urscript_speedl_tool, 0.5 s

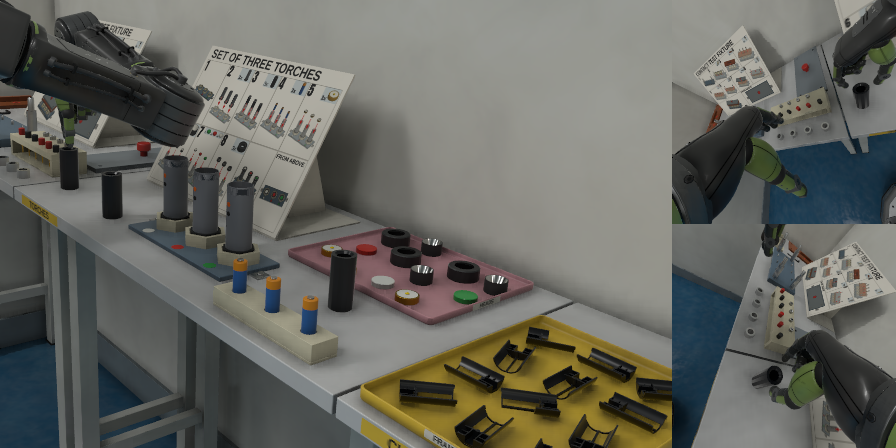R -475 321 1425, 0 100 0, -39 0 92, 28, tips 15 17 124, 15 76 126, 7 44 74, -10 40 66, -21 39 59. L -675 240 1441, 1 100 0, -47 0 -88, 96, tips 15 12 123, 21 -106 124, 4 -106 125, -13 -107 122, -28 -104 102. Base. Camera 422, 2 31 95, 100 -7 0

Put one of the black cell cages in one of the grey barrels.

speedl(in_tool([-0.003, -0.002, 0.001, 0.00, 0.00, 0.00]), a=5) # right
rq_move(181) # right
set_thumb([0.000, 0.000, 0.000]) # right
set_index([0.000, 0.000, 0.000]) # right
set_middle([0.000, 0.000, 0.000]) # right
set_ring([0.000, 0.000, 0.000]) # right
set_little([0.000, 0.000, 0.000]) # right
speedl(in_tool([0.000, 0.000, 0.000, 0.00, 0.00, 0.00]), a=5) # left
rq_move(0) # left
set_thumb([0.000, 0.000, 0.000]) # left
set_index([0.000, 0.000, 0.000]) # left
set_middle([0.000, 0.000, 0.000]) # left
set_ring([0.000, 0.000, 0.000]) # left
set_little([0.000, 0.000, 0.000]) # left
set_base([0.000, 0.000, 0.000])
